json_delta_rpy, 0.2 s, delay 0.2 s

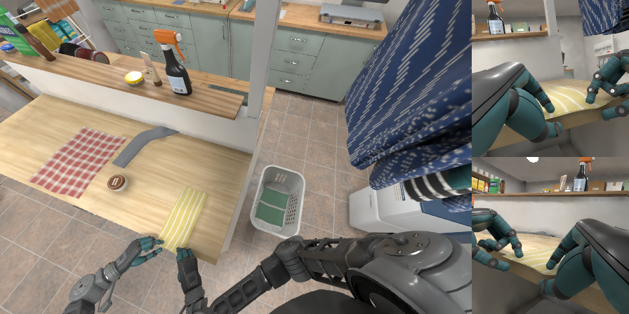R 309 170 2, 72 21 -66, 67 -42 61, 8, tips 15 31 124, 15 65 126, 6 43 75, -10 40 66. L 374 225 2, -13 -74 -65, -50 62 -60, 8, tips 15 -31 124, 15 -65 126, 7 -44 74, -10 -40 66. Base. Camera 217 -34 722, 42 -26 -87, -52 -86 0

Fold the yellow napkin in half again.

{"right": {"position": {"x": 1.4, "y": -0.9, "z": 2.8}, "grip": 0.00, "thumb": {"thumb_x": 0.1, "thumb_y": 3.2, "thumb_z": 0.0}, "index": {"index_x": 0.6, "index_y": -3.2, "index_z": 0.2}}, "left": {"position": {"x": 1.0, "y": -1.6, "z": 2.8}, "grip": 0.00, "thumb": {"thumb_x": 0.2, "thumb_y": -2.7, "thumb_z": 0.0}, "index": {"index_x": 0.5, "index_y": 1.6, "index_z": -0.3}}}
